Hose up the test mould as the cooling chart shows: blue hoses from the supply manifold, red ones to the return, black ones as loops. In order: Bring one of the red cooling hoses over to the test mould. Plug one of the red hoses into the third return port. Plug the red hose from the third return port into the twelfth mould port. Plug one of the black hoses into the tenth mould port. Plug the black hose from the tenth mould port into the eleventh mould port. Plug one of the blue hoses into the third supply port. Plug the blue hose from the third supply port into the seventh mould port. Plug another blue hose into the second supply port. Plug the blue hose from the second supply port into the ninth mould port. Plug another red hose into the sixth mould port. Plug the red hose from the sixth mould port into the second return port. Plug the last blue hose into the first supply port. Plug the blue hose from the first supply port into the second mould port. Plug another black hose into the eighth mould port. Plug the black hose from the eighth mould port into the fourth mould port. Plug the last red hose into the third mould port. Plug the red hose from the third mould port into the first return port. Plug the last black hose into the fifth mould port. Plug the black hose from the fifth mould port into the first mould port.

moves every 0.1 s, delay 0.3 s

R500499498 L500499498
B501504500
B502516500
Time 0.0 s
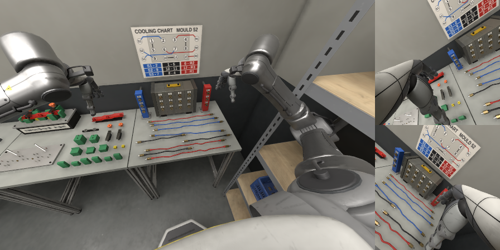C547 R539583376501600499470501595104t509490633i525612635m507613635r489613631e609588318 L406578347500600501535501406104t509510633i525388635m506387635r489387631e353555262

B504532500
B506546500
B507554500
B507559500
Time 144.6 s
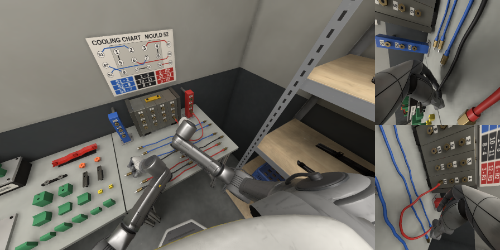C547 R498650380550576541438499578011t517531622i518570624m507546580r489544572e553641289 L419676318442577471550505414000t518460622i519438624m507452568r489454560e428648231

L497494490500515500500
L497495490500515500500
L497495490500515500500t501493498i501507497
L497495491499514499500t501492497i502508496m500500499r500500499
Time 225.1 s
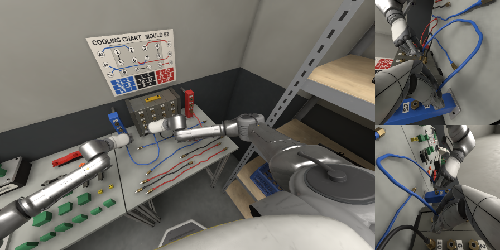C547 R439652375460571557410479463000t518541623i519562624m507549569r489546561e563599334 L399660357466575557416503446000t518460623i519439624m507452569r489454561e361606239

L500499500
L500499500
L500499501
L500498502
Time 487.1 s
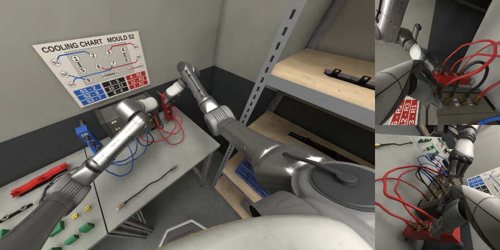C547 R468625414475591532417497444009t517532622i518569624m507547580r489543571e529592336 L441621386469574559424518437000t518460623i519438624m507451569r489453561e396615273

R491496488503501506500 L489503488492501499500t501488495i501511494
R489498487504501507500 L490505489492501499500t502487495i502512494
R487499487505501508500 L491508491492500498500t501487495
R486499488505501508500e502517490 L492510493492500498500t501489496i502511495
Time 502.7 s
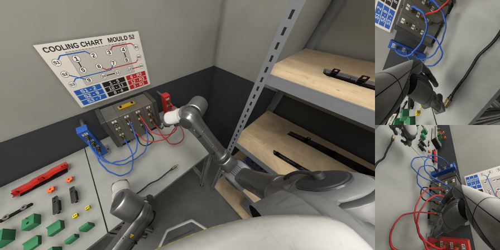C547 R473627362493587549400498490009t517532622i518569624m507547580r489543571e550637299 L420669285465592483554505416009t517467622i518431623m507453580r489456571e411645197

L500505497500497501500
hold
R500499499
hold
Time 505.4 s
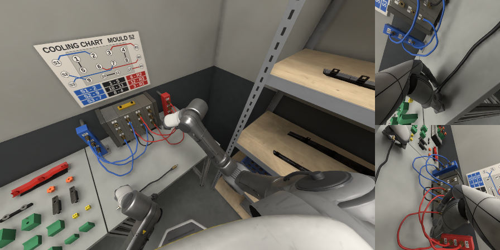C547 R475628359497588548400500495009t517532622i518569624m507547580r489543571e550638297 L421679282467592478565505424006t517465622i518433623m507453580r489456571e424648193

Lt500499500i499500500
Lt500496498i500504498m500500499r500500499
Lt500493497i501508496m500500497r500500497
Lt501490496i502510495m500500496
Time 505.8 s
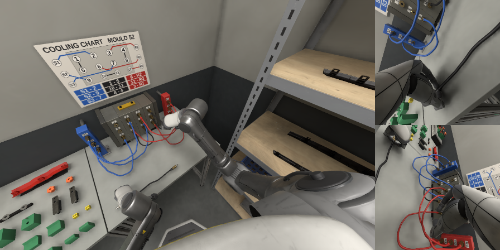C547 R475628359497588548400500495009t517532622i518569624m507547580r489543571e550638297 L420679282467592478565505424000t518460622i519436624m507453580r489456571e423648193

Lt500494498i501506497r500500497
Lt500496499i500503499m500500497r500500497
Lt500496499m500500497r500500497
Lt500496499m500500497r500500497
L500498500500501499500t500496499m500500497r500499497
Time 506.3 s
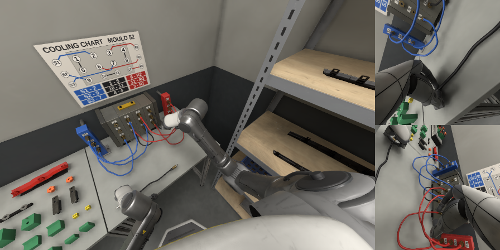C547 R475628359497588548400500495009t517532622i518569624m507547580r489543571e550638297 L420679282467592478565505424000t518460622i519438623m507453576r489456568e424648193

L500495502500504499500
L500492504500507500500m500499497r500499498
L500491505500510500500
L499491505499512499500
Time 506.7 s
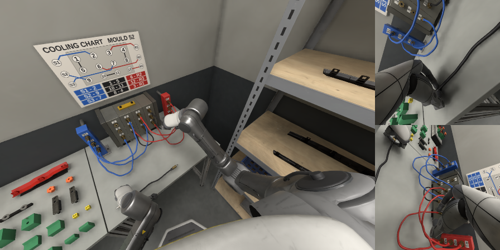C547 R475628359497588548400500495009t517532622i518569624m507547580r489543571e550638297 L420679282468592478565504424000t518460622i519437623m507453572r489456564e423648193

L499493505499513499500
L499495505500513500500
L499496505500513500500
L499497505500513500500
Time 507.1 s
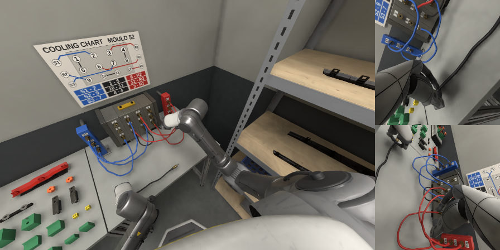C547 R475628359497588548400500495009t517532622i518569624m507547580r489543571e550638297 L420675285465592482553503415000t518460622i519437623m507452570r489455562e419647193

L499497505500514500500e476493499
L499497504500514499500
L498496504500513499500t500495498i501505498r500499499
L498496504500513500500t500494498i501506498m500500499
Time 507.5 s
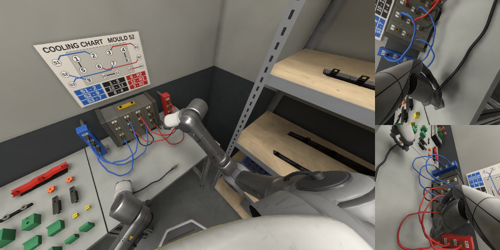C547 R475628359497588548400500495009t517532622i518569624m507547580r489543571e550638297 L420674287462592488536503407000t518460622i519437623m507452570r489455562e412645192

L499497504500513500500t500495498i501505498r500499498
L499497504500513499500t500496499r500500499
L499497505500513499500t501495498
L498497505500512500500
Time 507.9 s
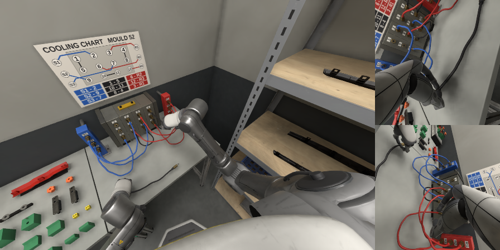C547 R475628358497588548400500495009t517532622i518569624m507547580r489543571e550638297 L419673289461592495517502401000t518460622i519438623m507452569r489454562e403642191

L499497504500511500500t501494498i501506498
L500497502500509500500i501505498
L500498501500507499500t500495499i500504499
L500498501500504499500
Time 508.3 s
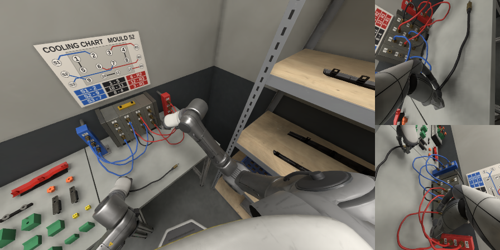C547 R475628358497588548400500495009t517532622i518569624m507547580r489543571e550638297 L418672292461592502499502400000t518460622i519438623m507452569r489454561e395638191

Li501505498r500500501
Lm500500501
hold
hold
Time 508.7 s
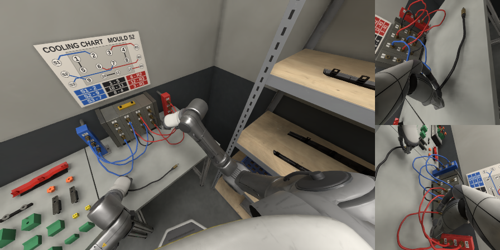C547 R475628358497588548400500495009t517532622i518569624m507547580r489543571e550638297 L418672293462592505491502400000t518460623i519437624m507452569r489454561e390635192

R501501499500501500500
R501508497498504499500e501501497
R501521492495511497500e502504492
R501535487493519495500e503507486
R501546480492526495500e504510479
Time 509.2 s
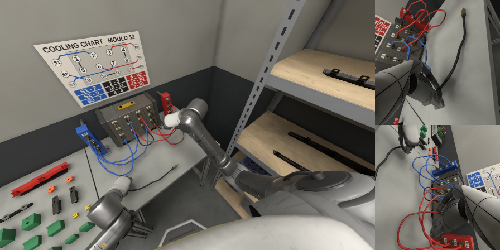C547 R475628358498588548400500495009t517532622i518569624m507547580r489543571e550638297 L418672293462592505491502400000t518460623i519437624m507452569r489454562e390635192

R501552473494530495500e506511475
R500554466497532495500e507512471
R499552460501532497500e507512469
R497546457504529500500e508511468
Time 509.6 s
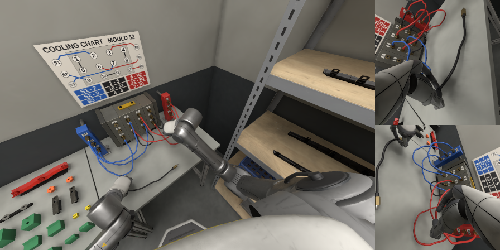C547 R475641354513592538402506519009t517532622i518569624m507547580r489543571e551641291 L418672293462592505491502400000t518460623i519437624m507452569r489454562e390635191

R496538456507524503500e508509469
R494527460508518504500e507506474
R495519466507513505500e505504480
R496511476505508504500
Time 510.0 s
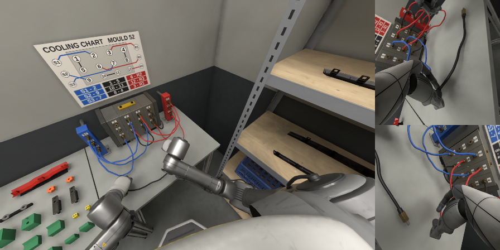C547 R475662339531591527420510560009t517532622i518569624m507547580r489543571e554646278 L418672293462592505491502400000t518460623i519437624m507452569r489454562e390635192

R498506488503504502500e502502493
hold
R501500500
hold
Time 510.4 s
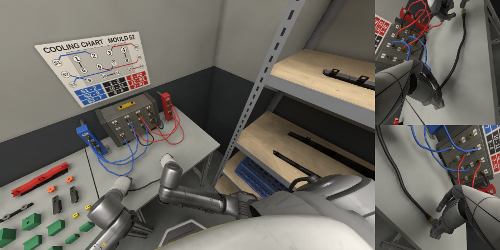C547 R473671326531590529434499575009t517532622i518569624m507547580r489543571e557648269 L418672293462592505491502400000t518460623i519437624m507452569r489454562e390635192

hold
R501500499
R501502499
R501504499
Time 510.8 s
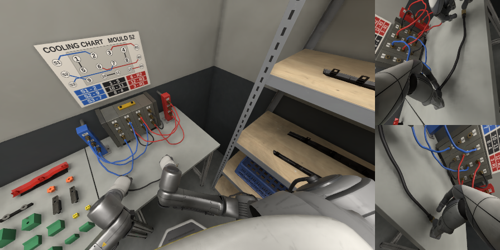C547 R473672325532590530435498576009t517532622i518569624m507547580r489543571e557648269 L418672293462592505491502400000t518460623i519437624m507452569r489454562e390635192

R502504500
R502504500
R502505499
R501505499
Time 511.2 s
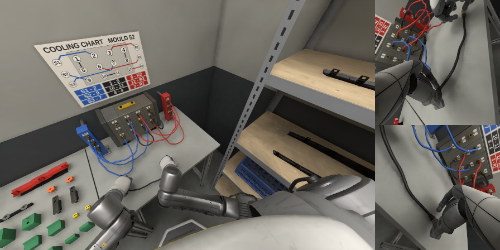C547 R473673325532590530435498576009t517532622i518569624m507547580r489543571e557648269 L418672293462592505491502400000t518460623i519437624m507452569r489454562e390635192

R501505499
R501504500
R501505500
R501504500
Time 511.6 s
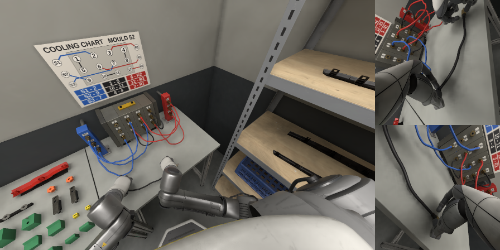C547 R473675325532590530435498576009t517532622i518569624m507547580r489543571e557648268 L418672293462592505491502400000t518460623i519437624m507452569r489454562e390635192

R501503499
hold
R501501500
R501502500
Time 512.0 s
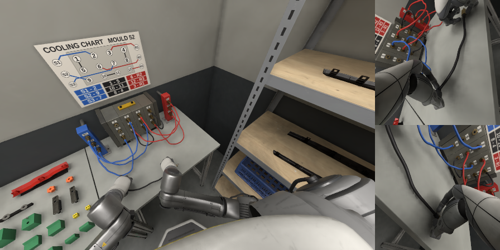C547 R473677325532590530435498576009t517532622i518569624m507547580r489543571e558648268 L418672293462592505491502400000t518460623i519437624m507452569r489454562e390635192

R501502499
R501499499
Rt500503499i500497499r500501499
Rt500506499i501494498m500500497r500500497
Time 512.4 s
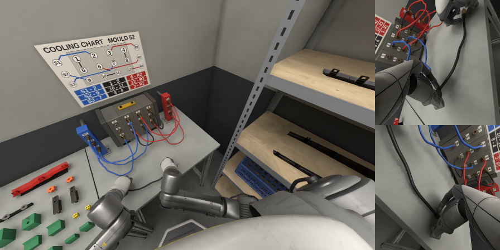C547 R473678325531590530435498576009t517532622i518569623m507547580r489543571e558648268 L418672293462592505491502400000t518460623i519437624m507452569r489454562e390635192

Rt500508498i501492497
Rt500506499m500500496r500500497
Rt500504499m500500497r500500497
Rt500502500i500498500m500500497r500500497
Rt499500500i500500501m500500497r500501497
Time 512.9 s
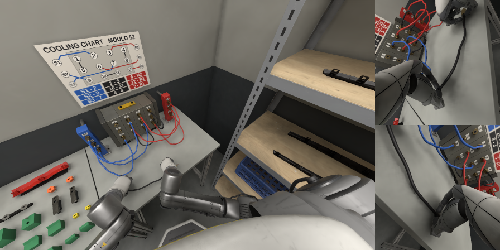C547 R473678325532590530435498576002t518538621i519564622m507546577r489543569e558648268 L418672293462592505491502400000t518460623i519437624m507452569r489454562e390635192

R501500500t500501500i500499501m500500497r500501497
Rt500502500i500498500m500500497
Rt500502500m500501498r500501498
hold
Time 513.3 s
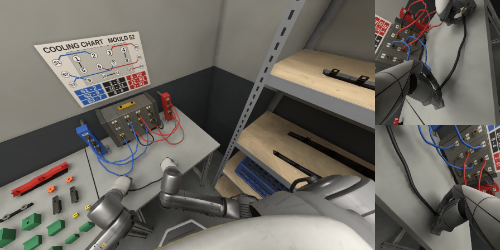C547 R473678325532590530435498576000t518539621i519562622m507547573r489544565e558648268 L418672293462592505491502400000t518460623i519437624m507452569r489454562e390635192

Rt500503499i500497499m500501499r500501499
hold
hold
Rt500503500
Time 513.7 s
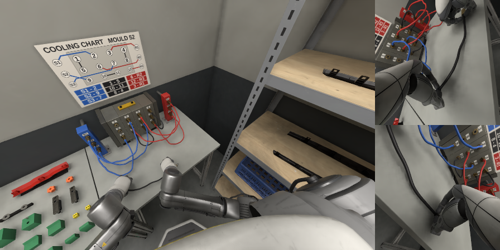C547 R473678325532590530435498576000t518539621i519562622m507547570r489545562e558648268 L418672293462592505491502400000t518460623i519437624m507452569r489454562e390635192

Rt500503500
hold
hold
hold
